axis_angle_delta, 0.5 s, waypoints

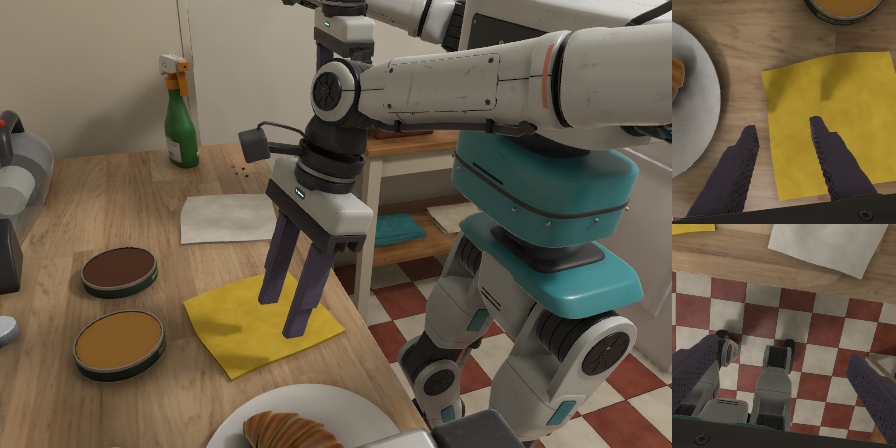R 353 -122 1087, 0 0 -100, 0 -100 0, 128. L 524 157 973, 28 2 -96, 22 -97 5, 52. Camera 634 583 1358, -32 -79 -52, -94 35 4

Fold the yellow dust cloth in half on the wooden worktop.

right position: 0.0 0.0 0.0
left position: 0.3 0.0 -4.6; rotation: -0.04 -0.94 0.34 0.7
